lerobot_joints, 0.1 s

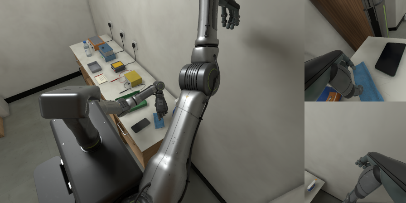R joints 120 -1 36 11 -113 33, 699 122 1679, 0 0 -100, 100 0 0, 114, tips 18 -13 147, 25 124 148, 5 125 149, -15 125 145, -33 123 122. L joints 27 25 70 59 -111 -106, 569 359 916, -1 2 -100, 42 91 1, 36, tips 18 -19 148, 18 -93 149, 7 -51 88, -12 -48 78, -25 -47 71. Torso joints 930. Camera 76 -340 2038, 35 57 -74, 83 -56 -3
{"right_j1.pos": 119.5, "right_j2.pos": -0.7, "right_j3.pos": 36.5, "right_j4.pos": 11.2, "right_j5.pos": -113.4, "right_j6.pos": 33.0, "right_grip.pos": 100, "right_thumb_x.pos": 17.7, "right_thumb_y.pos": -12.7, "right_thumb_z.pos": 147.0, "right_index_x.pos": 25.1, "right_index_y.pos": 124.1, "right_index_z.pos": 148.4, "right_middle_x.pos": 4.7, "right_middle_y.pos": 124.6, "right_middle_z.pos": 149.1, "right_ring_x.pos": -14.9, "right_ring_y.pos": 125.1, "right_ring_z.pos": 144.7, "right_little_x.pos": -33.4, "right_little_y.pos": 123.0, "right_little_z.pos": 122.4, "left_j1.pos": 27.1, "left_j2.pos": 25.4, "left_j3.pos": 69.9, "left_j4.pos": 59.3, "left_j5.pos": -111.4, "left_j6.pos": -106.1, "left_grip.pos": 31, "left_thumb_x.pos": 17.6, "left_thumb_y.pos": -18.7, "left_thumb_z.pos": 147.9, "left_index_x.pos": 17.7, "left_index_y.pos": -92.7, "left_index_z.pos": 149.0, "left_middle_x.pos": 7.2, "left_middle_y.pos": -51.4, "left_middle_z.pos": 88.2, "left_ring_x.pos": -11.5, "left_ring_y.pos": -48.1, "left_ring_z.pos": 78.5, "left_little_x.pos": -25.0, "left_little_y.pos": -46.7, "left_little_z.pos": 71.0, "t1.pos": 930.3}

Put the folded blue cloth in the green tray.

{"right_j1.pos": 119.5, "right_j2.pos": -0.6, "right_j3.pos": 36.6, "right_j4.pos": 11.2, "right_j5.pos": -113.5, "right_j6.pos": 33.0, "right_grip.pos": 100, "right_thumb_x.pos": 17.7, "right_thumb_y.pos": -12.6, "right_thumb_z.pos": 147.0, "right_index_x.pos": 25.1, "right_index_y.pos": 124.1, "right_index_z.pos": 148.4, "right_middle_x.pos": 4.7, "right_middle_y.pos": 124.6, "right_middle_z.pos": 149.1, "right_ring_x.pos": -14.9, "right_ring_y.pos": 125.1, "right_ring_z.pos": 144.7, "right_little_x.pos": -33.4, "right_little_y.pos": 122.9, "right_little_z.pos": 122.4, "left_j1.pos": 27.6, "left_j2.pos": 25.8, "left_j3.pos": 68.5, "left_j4.pos": 60.2, "left_j5.pos": -111.9, "left_j6.pos": -108.2, "left_grip.pos": 31, "left_thumb_x.pos": 17.7, "left_thumb_y.pos": -18.5, "left_thumb_z.pos": 147.9, "left_index_x.pos": 17.7, "left_index_y.pos": -92.9, "left_index_z.pos": 149.0, "left_middle_x.pos": 7.2, "left_middle_y.pos": -51.4, "left_middle_z.pos": 88.3, "left_ring_x.pos": -11.5, "left_ring_y.pos": -48.0, "left_ring_z.pos": 78.5, "left_little_x.pos": -24.7, "left_little_y.pos": -46.8, "left_little_z.pos": 71.1, "t1.pos": 930.3}
